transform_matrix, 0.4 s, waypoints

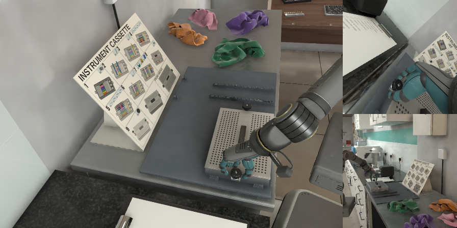R 335 387 58, 0 0 -100, 96 29 0, 21, tips 13 16 105, 13 63 105, 5 37 62. Base. Camera 189 779 642, 48 -57 -67, -82 -56 -11
matrix: -0.290 0.957 0.002 0.335 0.957 0.290 0.000 0.387 -0.001 0.002 -1.000 0.058; gripper: 0.021; thumb: 0.013 0.016 0.105; index: 0.013 0.063 0.105; middle: 0.005 0.037 0.062
base: 0.000 0.000 0.000

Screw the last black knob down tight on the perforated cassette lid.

matrix: -0.290 0.957 0.002 0.334 0.957 0.290 -0.001 0.387 -0.001 0.002 -1.000 0.061
